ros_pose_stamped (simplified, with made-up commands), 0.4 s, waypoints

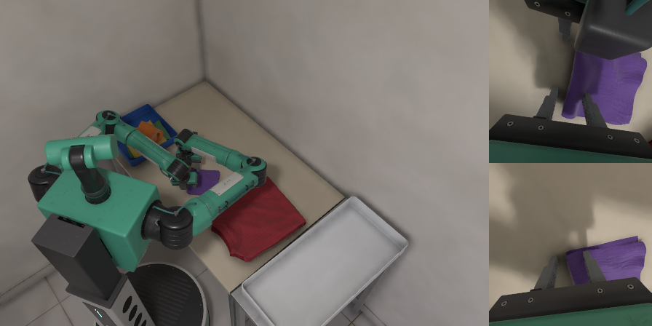R 548 -50 22, 2 -5 -100, 25 -97 5, 44. L 451 -78 23, 30 1 -95, 32 -94 9, 44. Base. Camera -449 -680 1543, 58 21 -79, 34 -94 0
right_pose: {position: {x: 0.5477, y: -0.0502, z: 0.0225}, orientation: {x: 0.992, y: 0.126, z: 0.005, w: 0.026}}
right_gripper: {position: 0.0444}
left_pose: {position: {x: 0.4514, y: -0.0782, z: 0.0233}, orientation: {x: 0.974, y: 0.167, z: 0.151, w: 0.018}}
left_gripper: {position: 0.0437}
base: {forward: 0.0000, left: 0.0000, turn_left: 0.000}

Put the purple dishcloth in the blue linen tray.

right_pose: {position: {x: 0.5475, y: -0.0504, z: 0.0115}, orientation: {x: 0.992, y: 0.126, z: 0.005, w: 0.026}}
left_pose: {position: {x: 0.4536, y: -0.0778, z: 0.0140}, orientation: {x: 0.974, y: 0.167, z: 0.151, w: 0.018}}
left_gripper: {position: 0.0440}
